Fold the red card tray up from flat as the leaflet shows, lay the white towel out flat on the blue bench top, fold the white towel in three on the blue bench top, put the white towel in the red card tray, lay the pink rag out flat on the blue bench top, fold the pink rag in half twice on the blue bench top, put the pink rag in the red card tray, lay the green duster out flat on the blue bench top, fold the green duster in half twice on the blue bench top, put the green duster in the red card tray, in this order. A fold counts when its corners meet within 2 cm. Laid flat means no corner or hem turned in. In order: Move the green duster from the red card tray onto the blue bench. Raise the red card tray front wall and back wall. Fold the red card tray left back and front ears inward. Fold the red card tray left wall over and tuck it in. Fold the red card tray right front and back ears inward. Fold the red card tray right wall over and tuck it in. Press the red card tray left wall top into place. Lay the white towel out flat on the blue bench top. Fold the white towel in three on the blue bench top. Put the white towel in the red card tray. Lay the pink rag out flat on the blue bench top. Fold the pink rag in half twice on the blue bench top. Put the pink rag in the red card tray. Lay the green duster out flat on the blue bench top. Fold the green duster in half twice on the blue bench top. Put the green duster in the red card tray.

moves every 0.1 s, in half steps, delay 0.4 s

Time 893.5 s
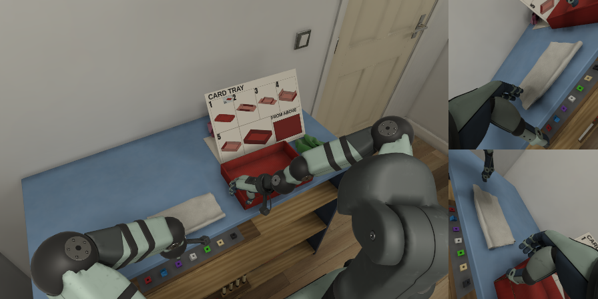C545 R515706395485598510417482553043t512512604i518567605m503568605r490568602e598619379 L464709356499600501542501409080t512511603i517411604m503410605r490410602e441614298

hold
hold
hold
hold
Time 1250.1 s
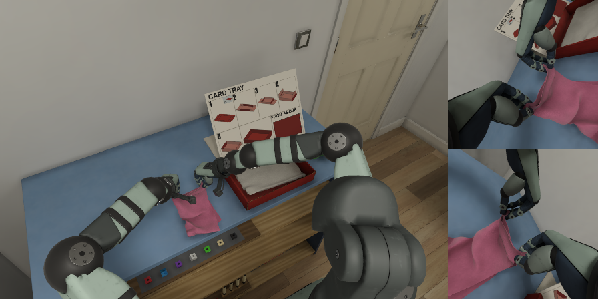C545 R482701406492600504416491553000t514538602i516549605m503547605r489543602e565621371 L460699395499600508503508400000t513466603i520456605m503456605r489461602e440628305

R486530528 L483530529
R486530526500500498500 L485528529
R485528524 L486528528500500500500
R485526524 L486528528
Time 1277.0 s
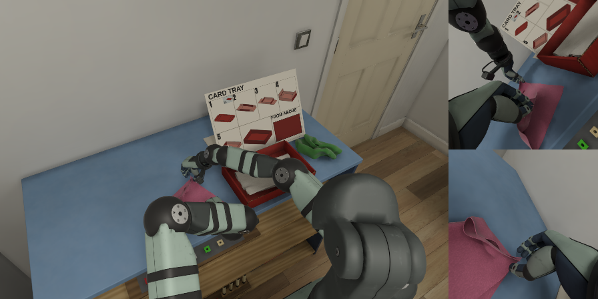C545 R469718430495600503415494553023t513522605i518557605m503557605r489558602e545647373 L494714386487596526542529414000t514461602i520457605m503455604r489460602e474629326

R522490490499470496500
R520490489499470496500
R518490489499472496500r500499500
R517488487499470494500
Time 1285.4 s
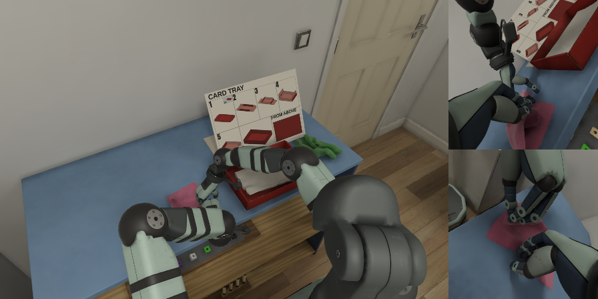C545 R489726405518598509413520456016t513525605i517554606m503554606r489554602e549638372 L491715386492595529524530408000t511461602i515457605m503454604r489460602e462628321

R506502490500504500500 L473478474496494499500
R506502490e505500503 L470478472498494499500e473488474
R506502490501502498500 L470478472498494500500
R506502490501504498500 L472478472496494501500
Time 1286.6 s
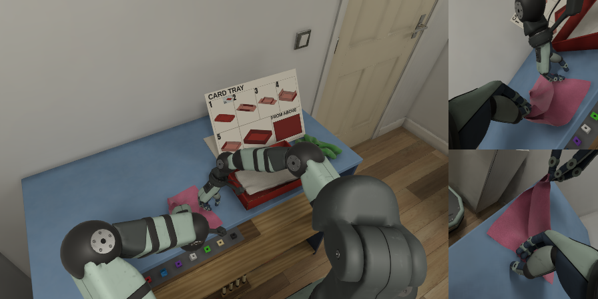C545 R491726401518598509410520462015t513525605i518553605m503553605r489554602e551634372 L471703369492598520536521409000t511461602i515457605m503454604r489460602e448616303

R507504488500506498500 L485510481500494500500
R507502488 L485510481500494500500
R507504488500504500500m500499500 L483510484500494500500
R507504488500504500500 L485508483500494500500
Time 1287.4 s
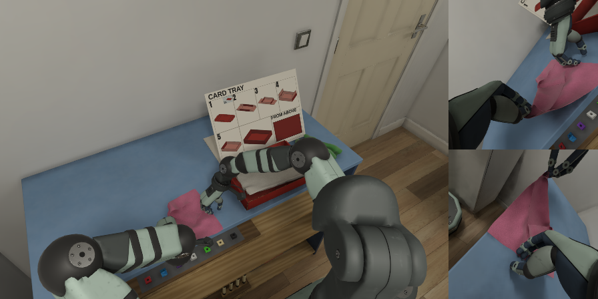C545 R493726397519598507408520468016t513525605i517553605m503554605r489554602e553630371 L462705360490598518545521413000t511461602i515457605m503454604r489460602e442617298

R503504497i501504501
hold
hold
L502498501
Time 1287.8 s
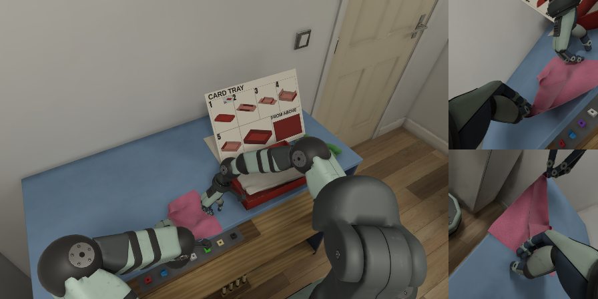C545 R493726396519598507407520469015t513525605i517553605m503553605r489554602e553629371 L461706359490598518546521414000t511461602i515457605m503454604r489460602e442618298

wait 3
R503492495m500501500 L506502499
R505482495t500499500i500505501r500501500 L508504500
R504474499i500502500 L511502501
R504474499500502500500i500499499m500501500 L510500500
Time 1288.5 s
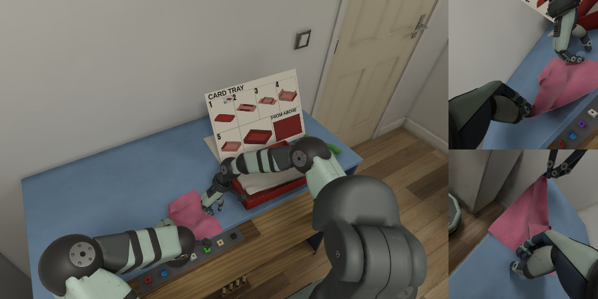C545 R493726396519598507407520469015t513525605i518553605m503553605r489554602e553629371 L461706360490598518546521414000t511461602i515457605m503454604r489460602e442617299

R508478492498512509500t500498500m500502500r500501500e528486505 L506500499
R513484484498524517500r500501500
R515486484499530519500t500498500i500501500m500502500r500502500
R512486483499530519500
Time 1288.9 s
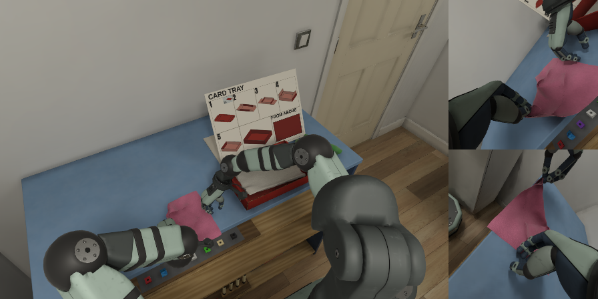C545 R494721396519598507407520469019t513524605i518557606m503554605r489555602e554626370 L463707360490598518546521414000t511461602i515457605m503454604r489460602e444617301

R512486481497528519500t500497500i500502500m500502500r500503500 L501500498
R512488481497528519500t500499500r500501500
R512488483499530519500t500497500i500503500m500503500r500503500
R512488483499530519500t500499500i500501500m500501500r500501500
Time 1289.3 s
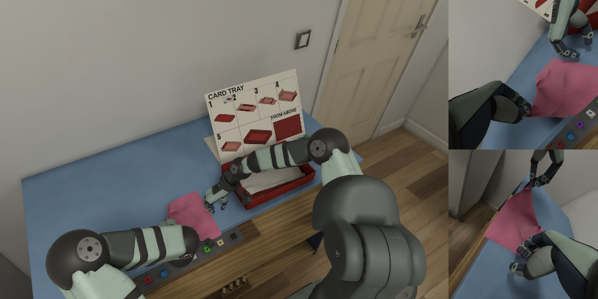C545 R496718393507600503401507489021t513522605i518557605m503556605r489557602e564621371 L463707360490598518546521414000t511461602i515457605m503454604r489460602e444618301

R511496477501530518500t500497500i500503500m500503500r500503500
R510504475504530517500t500499500i500501500m500501500r500501500e523508509
R508508475506530517500t500497500i500503500m500503500r500503500
R506510474506530517500t500499500i500501500m500501500r500501500
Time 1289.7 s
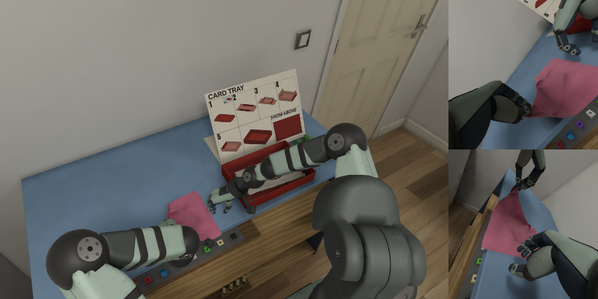C545 R498716389493600501401492511026t513520605i518559605m503559605r489559602e573619372 L463707360490598518546521414000t511461602i515457605m503454604r489460602e444618301

R506510474506530515500t500497500i500502500m500503500r500503500
R506510474508530515500t500499500m500501500r500501500
R508510473508530516500t500497500i500503500m500503500r500503500
R508510475506530517500
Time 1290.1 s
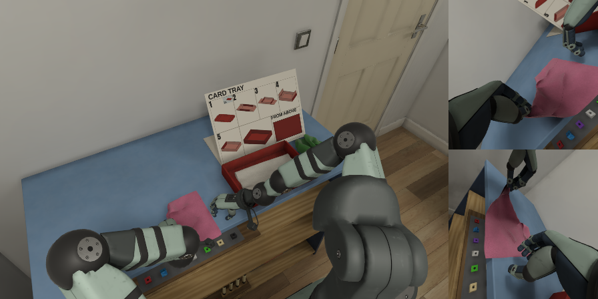C545 R499717384480598508408479533030t512518605i518561605m503561605r489562602e577621374 L463707360490598518546521414000t511461602i515457605m503454604r489460602e444618301

R504512483507526513500
R500516490506520509500
R496520493506518509500
R496520493508518508500
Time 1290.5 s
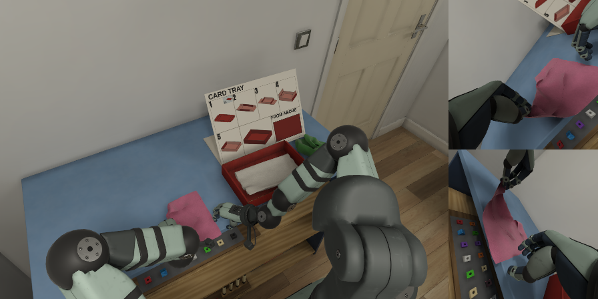C545 R500719379472594518421467551035t512516605i518564605m503564606r489564602e573625375 L463707360490598518546521414000t511461602i515457605m503454604r489460602e444618301

R498520490508518508500
R498518492506518509500
hold
R504502499502504501500
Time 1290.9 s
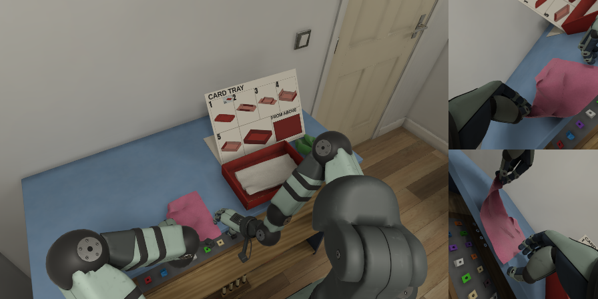C545 R499724378469591527432459560037t512515605i518564605m503564606r489565602e565632377 L463707360490598518546521414000t511461602i515457605m503454604r489460602e444618301

hold
hold
R500498498
hold
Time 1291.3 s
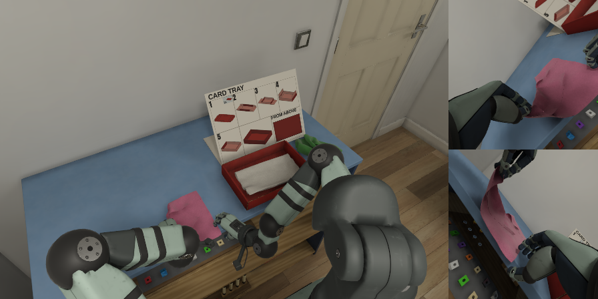C545 R499726378468589533439454564037t512515605i518564605m503564606r489565602e568645382 L463707360490598518546521414000t511461602i515457605m503454604r489460602e444618301

R499500496
R496504491
R493506489
R491504490
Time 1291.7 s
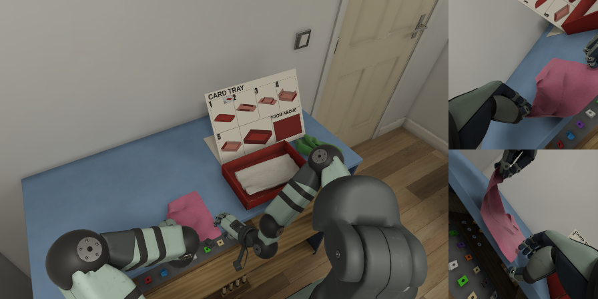C545 R499726377468589533439454564037t512515605i518564605m503564606r489565602e568646382 L463707360490598518546521414000t511461602i515457605m503454604r489460602e444618301

R494504491
R498508492
R500510494
R501512496
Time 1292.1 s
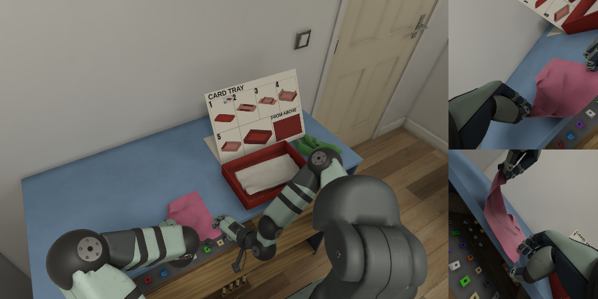C545 R498727376468589533439454564037t512515605i518564605m503564606r489565602e568650382 L463707360490598518546521414000t511461602i515457605m503454604r489460602e444618301

R500508500
R499506502m500499500
R497504505
R497504505i499499500
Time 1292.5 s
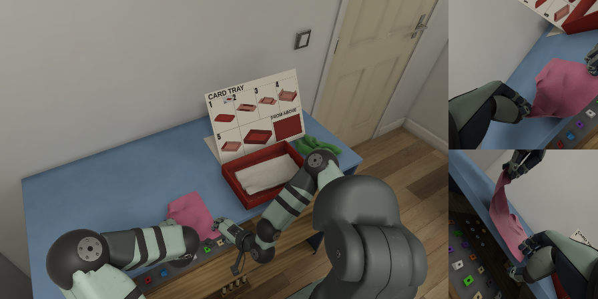C545 R497729375468589533439454564037t512515605i518564605m503565605r489565602e565650382 L463707360490598518546521414000t511461602i515457605m503454604r489460602e444618301

R495504505t500504500i499496500m500497500r500496500
R495502505i500495500m500496500
R497500503t500505500i500495500r500495500
R500500500t500505500i500495500m500496501r500495500
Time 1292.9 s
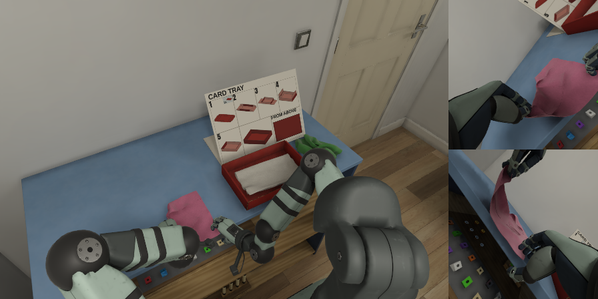C545 R497730376467588534439453564037t512515605i518564605m503565605r489565602e563648381 L463707360490598518546521414000t511461602i515457605m503454604r489460602e444618301

R501500498t500504500i500495500m500496501r500495500
Rt500504500i500495500m500496500r500495500
R503502495t500503500i500495500m500495500r500497500
Rt500502499i500497499m500498499r500496500
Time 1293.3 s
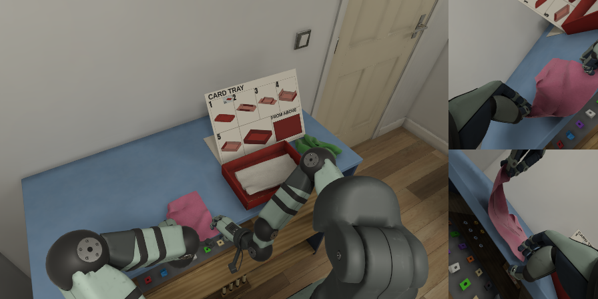C545 R496729377467588533439453564028t512520605i518560605m503561605r489559602e563647381 L463707360490598518546521414000t511461602i515457605m503454604r489460602e444618301

Rt501508498i500493498m500496499r500496500
Rt500501500i500497500m500496500r500501500
Rt500502500i500496500m500499500r500499500
Rt501508498i500493498m500497499r500499500
